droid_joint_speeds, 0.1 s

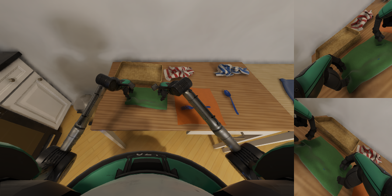R joints 15 25 -32 116 15 -78 37, 450 -87 892, -4 13 -99, 100 10 -3, 26, tips 15 26 124, 23 68 125, 6 68 125, -10 40 66, -22 39 60. L joints 14 19 -21 111 20 -77 16, 472 110 890, -5 -10 -99, -97 24 3, 26, tips 15 -26 125, 24 -67 125, 6 -67 125, -10 -40 66, -22 -39 59. Torso joints 330. Base. Head 0 52. Camera 94 0 1376, 58 0 -82, 0 -100 0

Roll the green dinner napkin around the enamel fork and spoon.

[0.00, 0.00, 0.00, 0.00, 0.00, 0.00, 0.00, 0.73, 0.000, 0.000, 0.000, 0.000, 0.000, 0.000, 0.000, 0.000, 0.000, 0.000, 0.000, 0.000, 0.000, 0.000, 0.000, 0.00, 0.00, 0.00, 0.01, 0.00, -0.01, 0.00, 0.73, 0.000, 0.000, 0.000, 0.000, 0.000, 0.000, 0.000, 0.000, 0.000, 0.000, 0.000, 0.000, 0.000, 0.000, 0.000, 0.000, 0.000, 0.000, 0.00, 0.00, 0.00]
